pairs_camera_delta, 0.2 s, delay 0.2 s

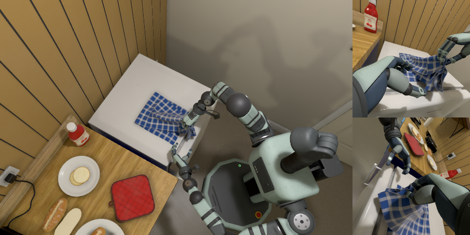R 69 43 1366, -5 39 92, -80 53 -27, 0, tips 15 41 101, 17 53 106, 3 50 105, -11 46 102. L 36 156 1368, 34 -68 66, 93 36 -10, 65, tips 13 0 105, 18 -77 105, 3 -79 105, -10 -79 102. Camera 1417, 5 -39 -92

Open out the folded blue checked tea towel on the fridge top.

R: position x=+0 y=+0 z=+0 thumb thumb_x=+1 thumb_y=+14 thumb_z=-8 index index_x=-1 index_y=-18 index_z=-7 middle middle_x=+1 middle_y=-7 middle_z=-3 ring ring_x=+0 ring_y=+0 ring_z=-1 | L: position x=+4 y=-8 z=+17 rotation rx=+0.6 ry=+0.5 rz=+1.2 grip=-11 thumb thumb_x=+0 thumb_y=-6 thumb_z=+0 index index_x=+0 index_y=+6 index_z=+0 middle middle_x=+0 middle_y=+8 middle_z=+0 ring ring_x=+0 ring_y=+8 ring_z=+0
